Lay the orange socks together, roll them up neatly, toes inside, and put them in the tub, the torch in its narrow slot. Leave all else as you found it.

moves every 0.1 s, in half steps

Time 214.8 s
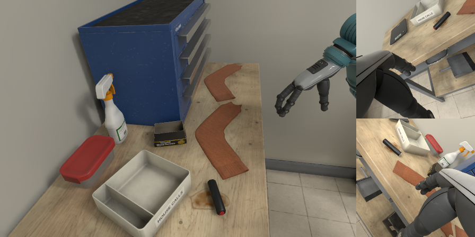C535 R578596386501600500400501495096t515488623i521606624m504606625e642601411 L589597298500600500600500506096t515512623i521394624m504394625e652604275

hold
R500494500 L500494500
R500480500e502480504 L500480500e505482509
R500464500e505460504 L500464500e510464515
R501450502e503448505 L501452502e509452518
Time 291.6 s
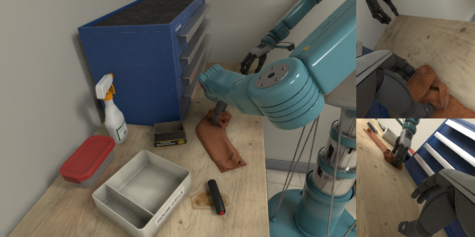C535 R568614488468593480421462451051t515514624i521579625m504579625e656539535 L525623423485599506459500409053t515487625i521419625m504418626e541553336

L498496496507500496500t500497500m500504500
Lt500501500i500501500m500501500
Lt501495499i500503499m500502499
Lt500499500i500501500m500501500
Lt500497500i500503500m500502500
Lt499500500i500499500m500501500
Lt500499500
Li500499500
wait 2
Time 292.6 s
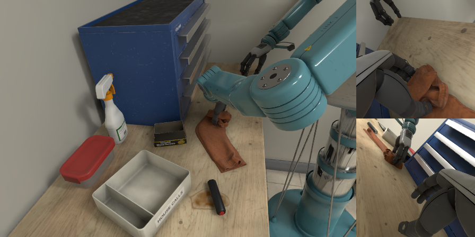C535 R568614488468593480421462451051t515514624i521579625m504579625e656539535 L524623423486599508459502409047t515484624i521422625m504423625e541552335

L504498500513498495500t500497500i500503500m500503500
L506494499528496492500t500491500i500509500m500509500
L503494496535496488500t500488500i500512500m500512500
L499492494534496487500t500498500i500502500m500501500
L498492492535494488500t500495499i500503499m500501499
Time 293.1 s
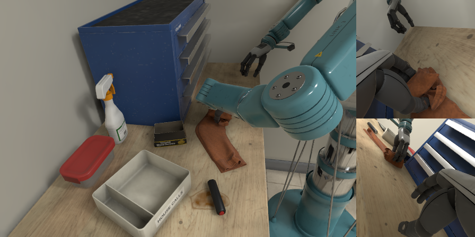C535 R568614488468593480421462451051t515514624i521579625m504579625e656539535 L525621423494596529462525411028t515475625i521432625m504432625e546554330

L499494489534494491500t500499500i500502500m500503500
L498494488533494489500t500496500i500504500
L495494487533494489500t500497500
L495494487533494489500m500501500
L498494488531496490500t501491498i500505499m500503499
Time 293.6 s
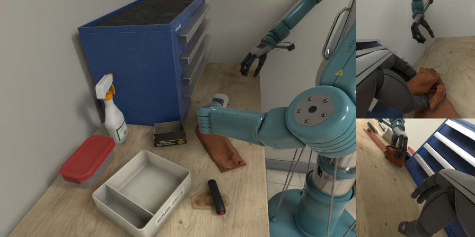C535 R568614488468593480421462451051t515514624i521579625m504579625e656539535 L525619421500583556471553420023t515472624i521434625m504434625e556562327

L498494488529496491500t500499500i500501500m500501500
L498496488527496490500t500495499i500503499m500503499
L498498492517496493500t500491498i500506499m500504499
Lt501490497
L500500500t501494498
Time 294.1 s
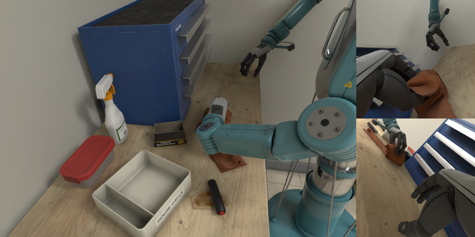C535 R568614488468593480421462451051t515514624i521579625m504579625e656539535 L524618419503571570477569431009t516463622i521440624m504438624e561568329

Lt500499500i500501500
Lt500501501i499500500m500501500
Lt499502501i500499500
hold
Lt500502500
Li500499501m500500501
Lt500502501
L498506496504502495500
L495512496507502492500
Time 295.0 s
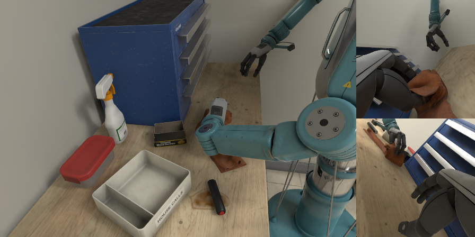C535 R568614488468593480421462451051t515514624i521579625m504579625e656539535 L524618419505570571478570432015t515468624i521438625m504439625e561568329

L495512496507500492500t500499500m500501500
L497510495i500501500
L500508496499500498500
hold
L500500500
Lm500501500
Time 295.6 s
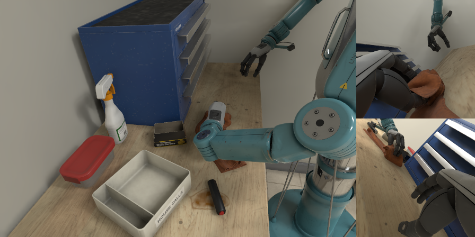C535 R568614488468593480421462451051t515514624i521579625m504579625e656539535 L524620418507569572480572433014t515468624i521439625m504439626e561570332

hold
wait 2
L499500494488500504500
L499498489475498509500t500507501i500493501m500492501
L497496486467498511500t500517500i500483500m500484500
L496494484465498512500t500522500i500479500m500479500
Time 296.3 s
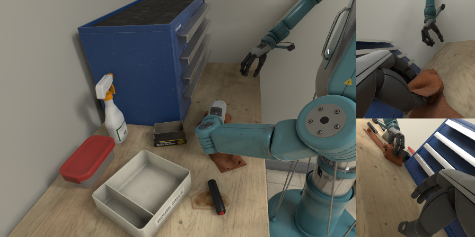C535 R568614488468593480421462451051t515514624i521579625m504579625e656539535 L523620416503579561478560423027t515474625i521432626m504432626e559565326

L496494484465498512500i500484499m500484499
L496494484467500511500m500490499
L497494486466500513500
L499494489465500514500
L500492496464500513500
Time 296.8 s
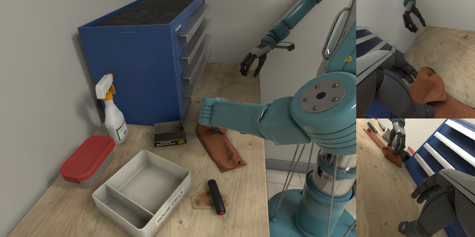C535 R568614488468593480421462451051t515514624i521579625m504579625e656539535 L522619411492594534473531409060t515491624i521416625m504416625e551551320

L500490500464500510500
L501490502464500510500
L501490502466498509500
L498492501477498508500
hold
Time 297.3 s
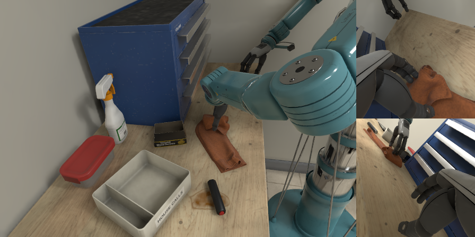C535 R568614488468593480421462451051t515514624i521579625m504579625e656539535 L522617410483598506472501404060t515491624i521416625m504415625e544545323

hold
hold
hold
hold
L499492503496502500500
L500482504491502500500
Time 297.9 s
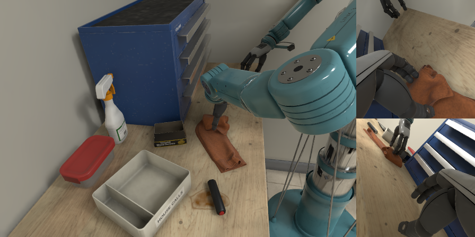C535 R568614488468593480421462451051t515514624i521579625m504579625e656539535 L522616410483598503471498404060t515491624i521416625m504415625e544545323

L500476509486504503500
L500476513482504505500
L501484522478506505500
L502494529476506506500
L502502533476506506500
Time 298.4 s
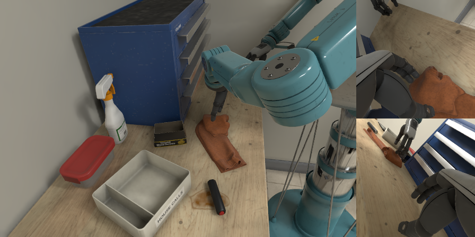C535 R568614488468593480421462451051t515514624i521579625m504579625e656539535 L522612415478597487467480408060t515491624i521416625m504415625e540547331

L505506534476506506500
L505510531474504507500
L504514525474504507500
L502518517474504507500
L501522511476504506500
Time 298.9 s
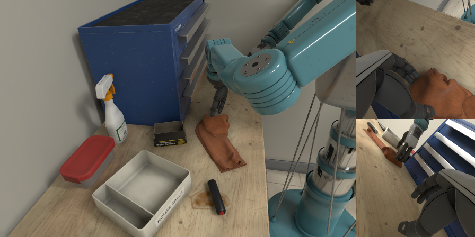C535 R568614488468593480421462451051t515514624i521579625m504579625e656539535 L522615420471590466466458416060t515491624i521416625m504415625e536552347

L501524506480502504500
L500524504484502504500
L499514503490502503500
hold
hold
hold
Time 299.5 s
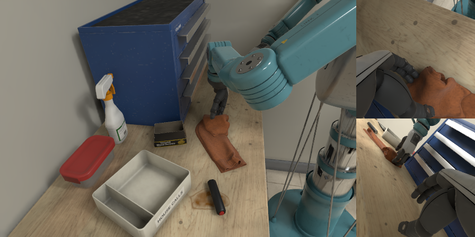C535 R568614488468593480421462451051t515514624i521579625m504579625e656539535 L522619421469585458465449421060t515491624i521416625m504415625e536554354

hold
L499502498496498502500t500496500i500503500m500503500
L497506495493498504500t500491500i500509500m500508500
L499508494491500505500t500488500i500512500m500512500
L498508492493500504500t500489500i500512500m500512500
L499508494493500504500t500490500i500512500m500512500
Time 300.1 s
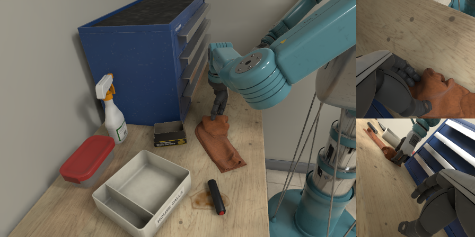C535 R568614488468593480421462451051t515514624i521579625m504579625e656539535 L522620420467582454468444424038t515480625i521427625m504427625e536555356

L499506494t500491500i500505500m500505500
Lt500497500i500505500m500505500
L499502498t500496500m500503500
Lt500496498i500504499
Lt501489497i500508498m500504499
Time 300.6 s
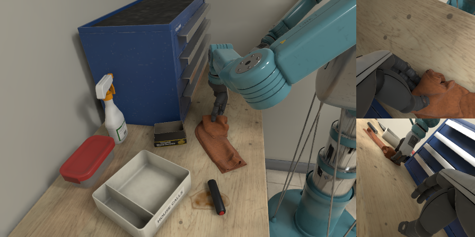C535 R568614488468593480421462451051t515514624i521579625m504579625e656539535 L522621419466581452468442425022t515472624i521435625m504435625e536555356

Lt501486496i500510497m500505498
Lt501490497i500507498
hold
Lt500498500i500502500m500501500
Lt500501501i500500501m500500501
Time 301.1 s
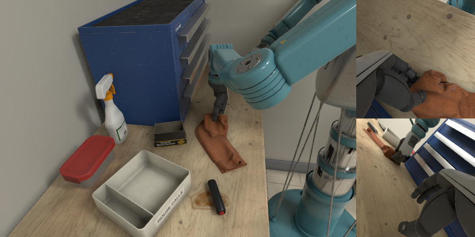C535 R568614488468593480421462451051t515514624i521579625m504579625e656539535 L522621419466581452468442425008t516463622i521441624m504439624e536555356

Lt499502501i500499501m500499501
Lm500500501
Lt499502501
hold
L502498508504500498500t500505501i500496501m500497500
L507498517511502494500t500514501i500486501m500487501
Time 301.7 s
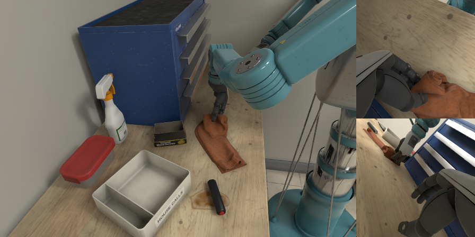C535 R568614488468593480421462451051t515514624i521579625m504579625e656539535 L522621419466581453468443424014t515468624i521439625m504438625e536555356

L511496524519502492500t500521501i500478501m500484501
L512494527524500489500t500519500i500480500m500483500
L513492529524500489500m500488499
L512492530520500491500
L511496528513500495500
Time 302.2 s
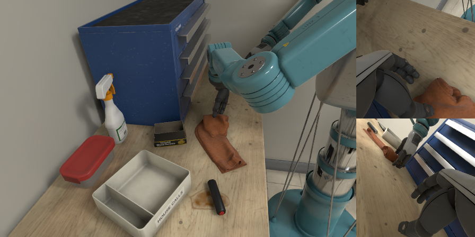C535 R568614488468593480421462451051t515514624i521579625m504579625e656539535 L525620427473591469463460416058t515489624i521416626m504417625e537556354

L511498526509500495500t500501500
L511500524505500497500
L511502524504500498500
L510504522504500500500
L509504520506500499500
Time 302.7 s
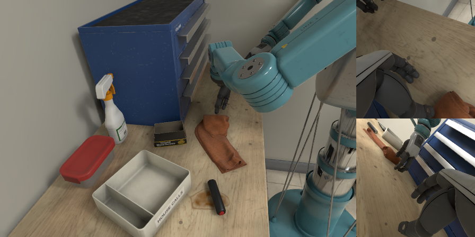C535 R568614488468593480421462451051t515514624i521579625m504579625e656539535 L528620433475593474463466414060t515491624i521415626m504416625e538558357

L505502513504500498500
hold
hold
hold
L497494495500498500500t500505500i500496500m500495500
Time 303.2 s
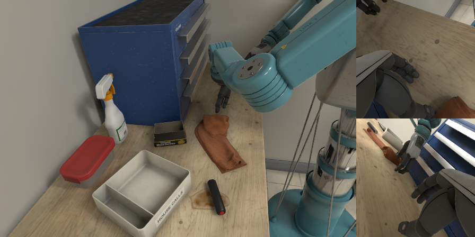C535 R568614488468593480421462451051t515514624i521579625m504579625e656539535 L529620435476594475462467413060t515491624i521415626m504416625e538558358

L497486490i500495500
L495482487498496501500
L493480483498494501500
L491482480498494501500
L490488473498492501500
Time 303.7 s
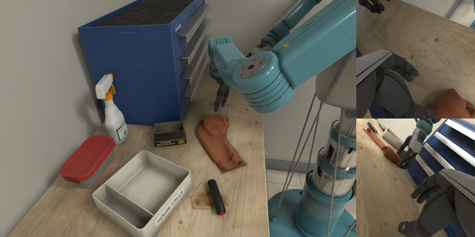C535 R568614488468593480421462451051t515514624i521579625m504579625e656539535 L527615431476593473466466412069t515495624i521411626m504411625e537556354

L491494471498492501500
L489498467498492501500
L489502467498492501500
L489504467500492500500
L490504469500492500500
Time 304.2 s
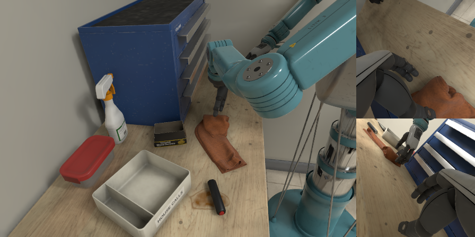C535 R568614488468593480421462451051t515514624i521579625m504579625e656539535 L524615422478593471473465410070t515495624i521411626m504411625e537554347

L489506472502490499500
L492512477504492498500
L495518482508492498500
L496520488508494498500
L498520492506496499500
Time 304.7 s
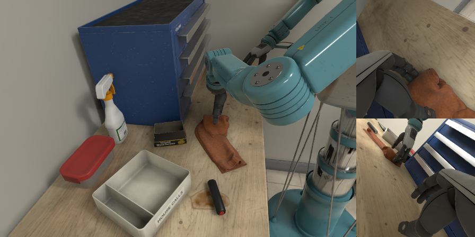C535 R568614488468593480421462451051t515514624i521579625m504579625e656539535 L523619418481595474479470407070t515495624i521411626m504411625e539554341

L498512496
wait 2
L500500500
hold
L499504498504498498500t500494500i500504500m500506500
L498510496512498496500t500488500i500510500m500511500
L497512495516500496500t500488500i500511500m500512500
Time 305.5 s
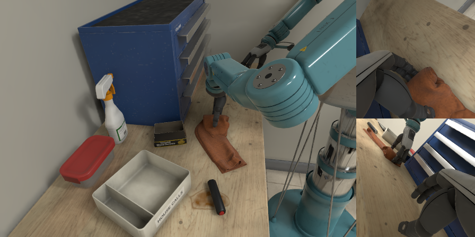C535 R568614488468593480421462451051t515514624i521579625m504579625e656539535 L522621417483596478480474405060t515490624i521415626m504416625e541554338

L499508494t500489500i500511500m500512500
L498504496504500500500t500490500i500512500m500512500
L501504502500500500500t500491500i500513500m500512500
L499504503497500499500t500491500i500506500m500505500
L501502502496500500500t500497500i500506500m500504500
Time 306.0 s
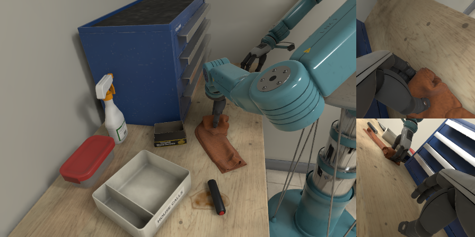C535 R568614488468593480421462451051t515514624i521579625m504579625e656539535 L522623417484597482479478405027t515475625i521433626m504433625e541554337

L500500500496500500500t500496500
Lt500498499i500504499
Lt501493498i499506498m501503499
Lt501490498i499508498m501505499
Lt501491498
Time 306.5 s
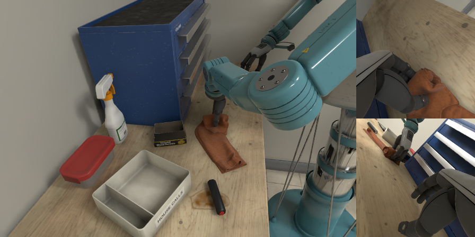C535 R568614488468593480421462451051t515514624i521579625m504579625e656539535 L522623417484597480479477405016t516469623i521439624m504437625e541554338

hold
Lt500496499
Lt500499500i500501500
Lt500501500
L499498498504500500500i501500500
L499492498513500500500t500501500
L500486496520498499500e505482470
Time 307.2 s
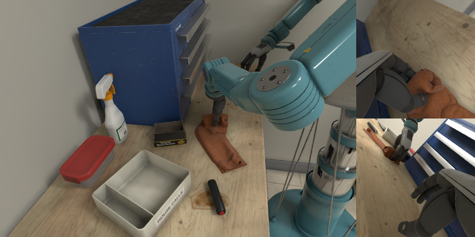C535 R568614488468593480421462451051t515514624i521579625m504579625e656539535 L522622417484597484479481404014t515469623i521440625m505439625e542554336

L500484496521498498500
L500484496524498498500t500500501i499500500m499500500
L501486497526498497500t500501501
L500486496528498497500i500499500
L500486496529496496500
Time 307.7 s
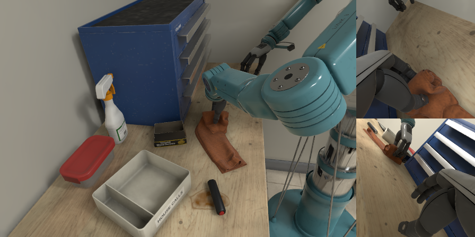C535 R568614488468593480421462451051t515514624i521579625m504579625e656539535 L522618416486599505481502402016t515470625i521440625m504439625e544549327

L501488493529496496500
L501490493529494496500
L498490492531494495500
L498490492531494495500
L500492491532494496500
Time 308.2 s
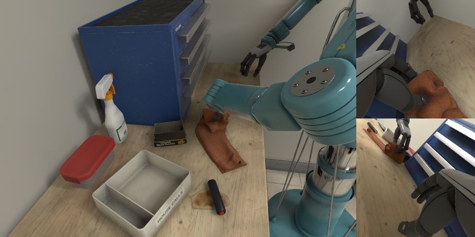C535 R568614488468593480421462451051t515514624i521579625m504579625e656539535 L522615415490595531487529405017t515470625i521439625m504439625e549548320

L500494491532494496500
L500496491532492496500
L502494490532490496500
L501496488531490499500
L499496489531490499500
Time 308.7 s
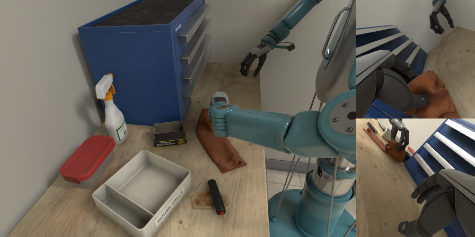C535 R568614488468593480421462451051t515514624i521579625m504579625e656539535 L522613414489582556495555417017t515470625i521439625m504439625e564559316

L499498489530490497500
L499500489529492498500
L500502491527492499500
L502502490527492499500e552546533
L501502493527492499500e551546541
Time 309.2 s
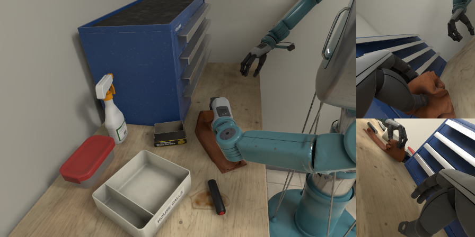C535 R568614488468593480421462451051t515514624i521579625m504579625e656539535 L522612412485566574502575434017t515470625i521439625m504439625e578571321

L502504495524494498500e539538538
L500504496520496499500e523528535
L499504494518496499500e517522532
L500502496513498500500e511514521
hold
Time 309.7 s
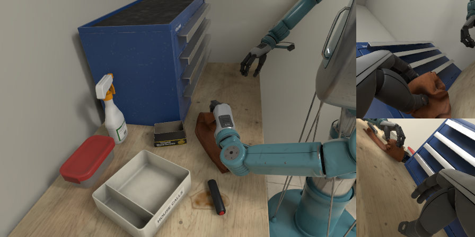C535 R568614488468593480421462451051t515514624i521579625m504579625e656539535 L522613410483551584505586449017t515470625i521439625m504439625e585578330

hold
hold
hold
hold
L499500494499494498500
L500500487497490499500e526504497
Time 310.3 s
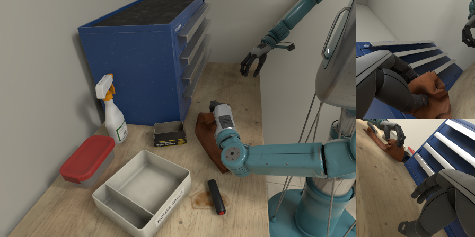C535 R568614488468593480421462451051t515514624i521579625m504579625e656539535 L522613410481552584506586449017t515470625i521439625m504439625e585578330

L500500484497486499500e536504499
L499500482497484499500e536504499
L500500479495484498500e533500494
L499502478495484498500e530496488
L499504478495486498500e526494489
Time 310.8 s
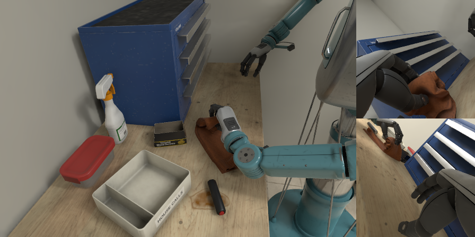C535 R568614488468593480421462451051t515514624i521579625m504579625e656539535 L521613404471555578515583447017t515470625i521439625m504439625e594578328

L499506478495488498500
L501510477492488498500
L500510479492490498500
L501512481492492498500
L500514484489492497500
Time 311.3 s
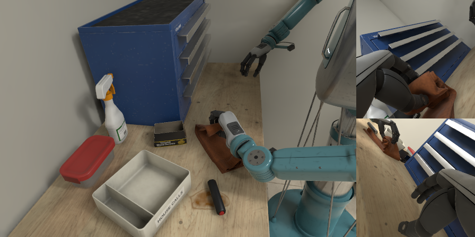C535 R568614488468593480421462451051t515514624i521579625m504579625e656539535 L521616398465561571521579442016t515470625i521439625m504439625e599577325

L500516487489494497500
L500516487489496497500
L501514488491498496500
L501512493494498497500
hold
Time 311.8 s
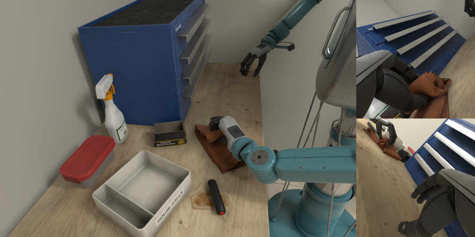C535 R568614488468593480421462451051t515514624i521579625m504579625e656539535 L521620395465568565525574437016t515470625i521439625m504439625e600575323

hold
L500500500498500501500
hold
hold
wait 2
Le513512516
